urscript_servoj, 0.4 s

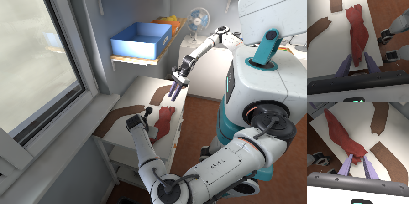R joints 99 67 -118 127 -105 48 22, 417 -199 888, 28 33 -90, 67 -74 -7, 40. L joints 79 50 -95 101 -79 58 -47, 451 126 871, -2 -47 -88, -100 2 1, 49. Torso joints 378. Base. Camera 254 578 1545, 27 -70 -66, -94 -34 -2
servoj([1.7300, 1.1749, -2.0517, 2.2106, -1.8241, 0.8336, 0.3784]) # right
rq_move(176) # right
servoj([1.3837, 0.8770, -1.6506, 1.7674, -1.3766, 1.0204, -0.8148]) # left
rq_move(157) # left
set_torso([0.378])
set_base([0.000, 0.000, 0.0000])

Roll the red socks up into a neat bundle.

servoj([1.7480, 1.1540, -2.0506, 2.1498, -1.6479, 0.8285, -0.0225]) # right
servoj([1.3967, 0.8798, -1.6446, 1.7803, -1.3734, 1.0322, -0.8006]) # left
rq_move(144) # left
set_torso([0.376])
set_base([0.000, 0.000, 0.0004])
